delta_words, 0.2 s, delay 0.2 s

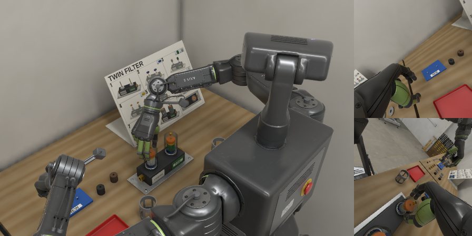R -87 910 963, 0 100 0, -39 0 -92, 49, tips 16 14 125, 24 79 126, 6 78 126, -10 43 56, -22 42 51. L -312 839 696, 0 100 0, 72 0 -69, 35, tips 15 -22 124, 24 -72 125, 7 -72 126, -10 -40 66, -21 -39 60. Base. Camera 1862, 0 62 78, 100 -1 0

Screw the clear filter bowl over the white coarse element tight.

R down 1 near 1 ccw 45 open 7t500497500i500503500m500505500r500498508l501498506 L right 0 open 1t500500500i500500500r500500500l500500499 B500500500
